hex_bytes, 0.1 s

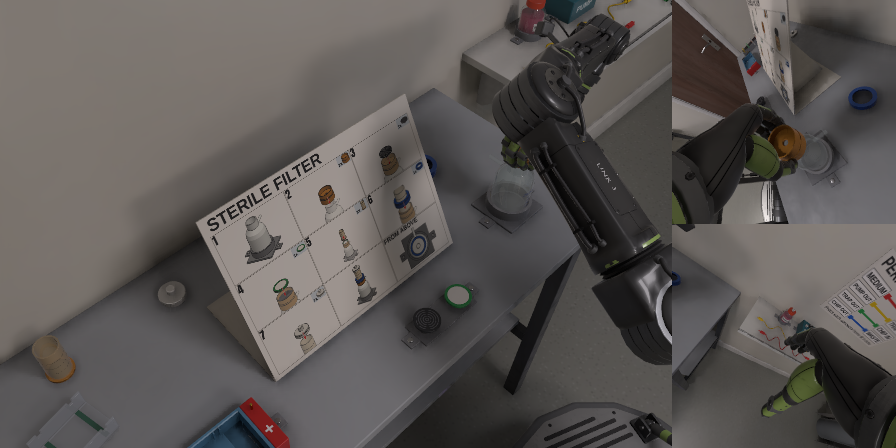R 653 681 1058, 0 100 0, -60 0 80, 96, tips 15 -12 123, 21 106 124, 4 106 125, -13 107 122, -28 104 102. L 333 839 881, 0 100 0, 81 0 59, 47, tips 14 -19 124, 21 -82 126, 4 -80 125, -12 -76 122, -27 -78 109. Base. Camera 1792, 0 76 65, 100 0 0

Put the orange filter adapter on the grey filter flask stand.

8008008008008008000008008008008008008008008008008008008008008008007F67FB83C800800800A9E800800800800800800800800800800800800800800800800800800
